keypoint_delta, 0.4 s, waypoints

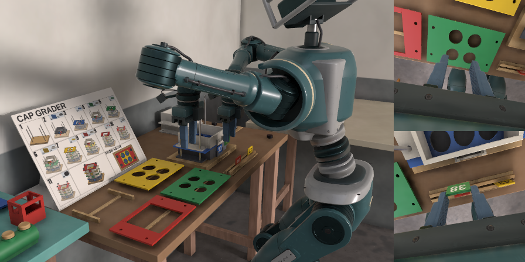R 113 473 1333, -1 100 9, 50 -7 86, 39. L -27 423 1137, 0 100 0, 51 0 86, 37. Base. Camera 584, 0 32 95, 100 0 0

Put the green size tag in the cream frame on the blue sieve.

R481486534503501526498495514 L500500500 B500500500
